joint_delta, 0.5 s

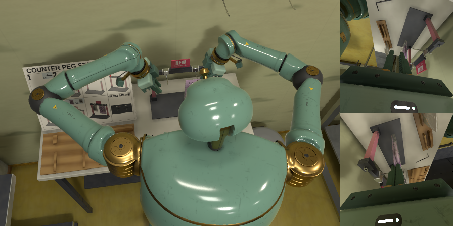R joints 93 20 -91 82 -102 84 -65, 500 0 213, -7 37 -93, -98 -19 0, 0. L joints 93 63 -78 127 128 -89 11, 387 177 290, 8 -42 -90, 98 20 0, 16. Torso joints 371. Base. Camera -277 90 1232, 51 3 -86, 6 -100 0

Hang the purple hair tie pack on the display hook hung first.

R500486499465506504477499 B500500500
